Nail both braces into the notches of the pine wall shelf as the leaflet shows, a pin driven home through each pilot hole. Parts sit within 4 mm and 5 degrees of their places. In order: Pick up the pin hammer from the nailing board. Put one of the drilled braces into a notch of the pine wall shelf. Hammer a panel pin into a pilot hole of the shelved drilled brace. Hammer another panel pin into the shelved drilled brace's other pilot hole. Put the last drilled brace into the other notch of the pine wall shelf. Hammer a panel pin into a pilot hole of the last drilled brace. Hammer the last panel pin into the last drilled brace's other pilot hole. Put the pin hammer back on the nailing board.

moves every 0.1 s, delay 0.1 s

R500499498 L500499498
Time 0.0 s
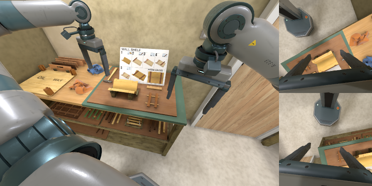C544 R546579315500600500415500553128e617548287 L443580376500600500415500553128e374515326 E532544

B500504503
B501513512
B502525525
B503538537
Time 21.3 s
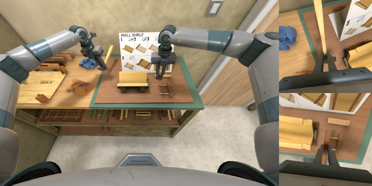C552 R531618373501600500600499500019e608547332 L434623407524595521595482476015e378560321 E500552

R432499509 L494483483521522480500
R433500510 L494481483521521480500
R434500510 L494481483521521480500
R434501509 L494481483521522480500
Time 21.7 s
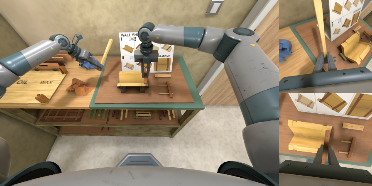C552 R508618376501600499600499500019e587546339 L432617401551579533580470447015e361567304 E500552

R434501508 L494481482521522480500
R435501508 L494481480521522480500
R440506507 L493481479521521480500
R447512506 L493480478521521480500
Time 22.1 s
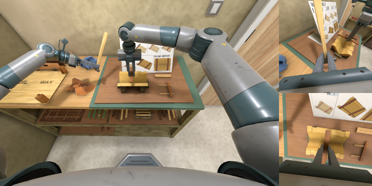C552 R485618380501600499600499501019e564547342 L430612395576556532555471422015e354575292 E500552

R464520505 L492480478522521480500
R481522504 L492479477522521480500
R494517502 L492480476521522480500
L492481477520521481500
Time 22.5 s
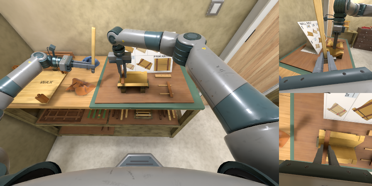C552 R473625382501600500600499501019e549551341 L427605388593529522528483406015e355585287 E500552

L493484480517518484500
L494488484513513488500
L497493489507508493500
hold
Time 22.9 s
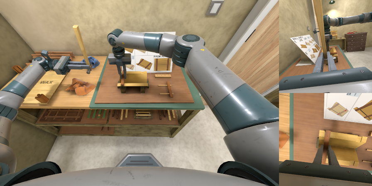C552 R473626382501600500600499501019e548553341 L423600382599509507507499400015e360592291 E500552

L502497497501502499500
hold
hold
hold
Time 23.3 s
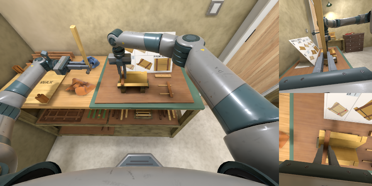C552 R473626382501600500600499501019e548552341 L423600381600507505505500400015e361593292 E500552

hold
R502499498 L502498498
hold
hold
R502499499
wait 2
R500499498500499504500
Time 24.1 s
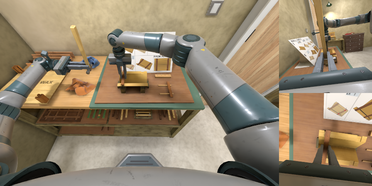C552 R473626382501600500600499501019e548553341 L423600381600507505505500400015e361593292 E500552

R498500497500499507500
R498501497500499509500 L502498499
R498502497500500508500
R499503498500500506500
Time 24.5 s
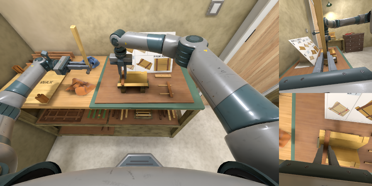C552 R472627381495600500600505501019e552554342 L423600381600507505505500400015e361593292 E500552

R499503498
R500502498
R502500499
hold
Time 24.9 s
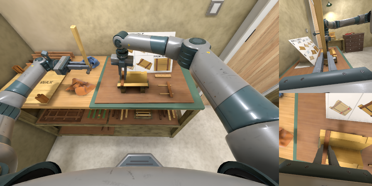C552 R472628381490599500599510502019e555556342 L423600381600507505505500400015e362593292 E500552

R504499499
R503499499500500499500
R503500499500500498500
R503500499500499496500
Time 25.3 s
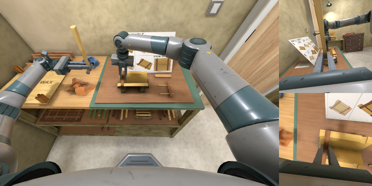C552 R472628381489599500599511501019e555556342 L423600381600507505505500400015e362593292 E500552

R503500499500499495500
R503500500500499494500
R502500500501500493500
R502500500501500494500
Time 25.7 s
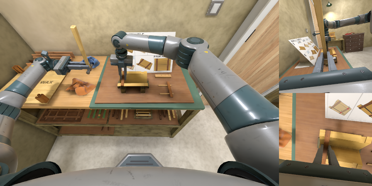C552 R472628381494600500600506501019e552555342 L424600381600507505505500400015e362593292 E500552

R502500499
R502500499500500498500
hold
hold
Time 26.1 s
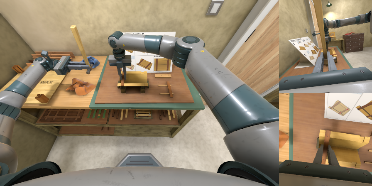C552 R472629382500600500600500501019e548554341 L424600381600507505505500400015e362593292 E500552

hold
R502499498
R502498497
hold
R501498497500500500515
